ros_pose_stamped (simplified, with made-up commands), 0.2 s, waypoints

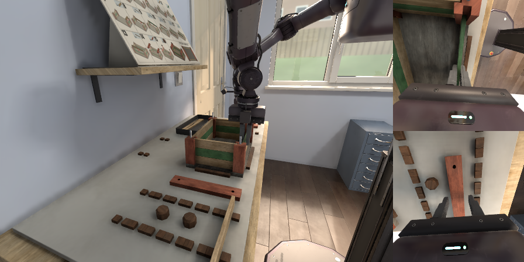R 471 -218 44, 0 0 -100, 9 -100 0, 48. L 368 116 72, 0 0 -100, -100 -9 0, 7. Camera 251 702 323, 43 -83 -34, -89 -45 -3
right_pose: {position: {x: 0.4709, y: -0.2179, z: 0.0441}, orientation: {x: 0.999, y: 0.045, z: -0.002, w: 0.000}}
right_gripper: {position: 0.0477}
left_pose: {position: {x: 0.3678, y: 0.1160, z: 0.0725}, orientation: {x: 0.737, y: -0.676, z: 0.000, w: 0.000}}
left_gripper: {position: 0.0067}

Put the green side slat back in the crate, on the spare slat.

right_pose: {position: {x: 0.4707, y: -0.2177, z: 0.0445}, orientation: {x: 0.999, y: 0.046, z: -0.001, w: 0.001}}
left_pose: {position: {x: 0.3681, y: 0.1162, z: 0.0719}, orientation: {x: 0.737, y: -0.676, z: 0.001, w: -0.001}}
left_gripper: {position: 0.0257}
